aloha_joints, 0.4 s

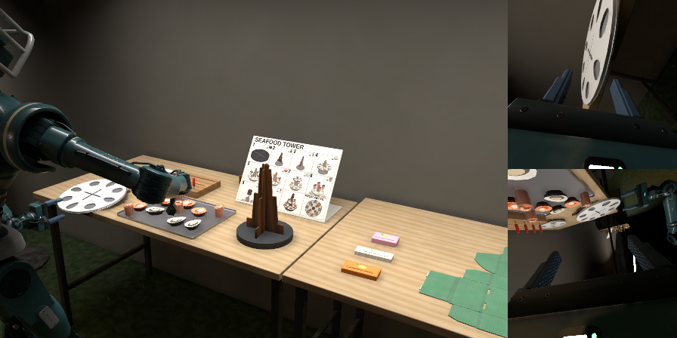R joints 42 65 -67 96 -34 39 -93, 468 -192 945, 29 88 -37, -95 31 0, 110. L joints 30 47 -105 76 -73 -77 61, 438 313 765, 100 -2 0, 0 0 -100, 64. Torso joints 453. Base. Camera -649 -1306 1543, 80 50 -32, 53 -85 0
[0.531, 0.813, -1.833, 1.331, -1.266, -1.351, 1.066, 0.58, 0.739, 1.134, -1.163, 1.672, -0.589, 0.685, -1.619, 1.00, 0.453, 0.000, 0.000, 0.000]

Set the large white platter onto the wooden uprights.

[0.587, 0.767, -1.838, 1.251, -1.235, -1.292, 1.096, 0.58, 0.738, 1.133, -1.163, 1.670, -0.589, 0.686, -1.621, 1.00, 0.454, 0.000, 0.000, 0.000]
